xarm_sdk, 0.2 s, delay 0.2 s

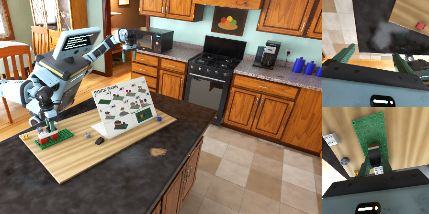R 273 -510 94, 1 0 -100, 86 -51 1, 31. L 470 302 292, 0 0 -100, -47 -88 0, 110. Base. Camera 1025 -1449 831, -13 87 -47, 98 18 7
right.set_servo_cartesian([273.0, -510.3, 93.9, 179.4, -0.1, 59.1])
right.set_gripper_position(236)
left.set_servo_cartesian([470.3, 302.4, 292.4, 179.8, 0.1, -28.0])
left.set_gripper_position(850)
base.move(0.0, 0.0, 0.0)

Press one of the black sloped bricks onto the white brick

right.set_servo_cartesian([273.0, -510.2, 92.8, 179.9, 0.3, 58.6])
right.set_gripper_position(414)
left.set_servo_cartesian([470.7, 302.2, 293.2, 179.8, 0.1, -28.0])
base.move(0.1, -0.1, 0.0)
